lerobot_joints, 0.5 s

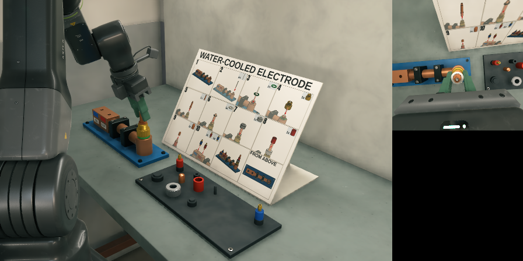R joints -44 37 94 -22 40 69, 511 275 129, 31 -5 -95, -17 -99 -1, 25. Torso joints 489. Base. Camera -155 -508 555, 68 60 -42, 66 -75 0
{"j1.pos": -43.8, "j2.pos": 36.6, "j3.pos": 93.9, "j4.pos": -22.3, "j5.pos": 40.4, "j6.pos": 69.4, "grip.pos": 23, "t1.pos": 488.6, "forward.pos": 0.0, "left.pos": 0.0, "turn_left.pos": 0.0}

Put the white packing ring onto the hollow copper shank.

{"j1.pos": -43.6, "j2.pos": 37.5, "j3.pos": 94.0, "j4.pos": -21.9, "j5.pos": 40.0, "j6.pos": 69.0, "grip.pos": 34, "t1.pos": 488.2, "forward.pos": 0.0, "left.pos": 0.0, "turn_left.pos": 0.0}
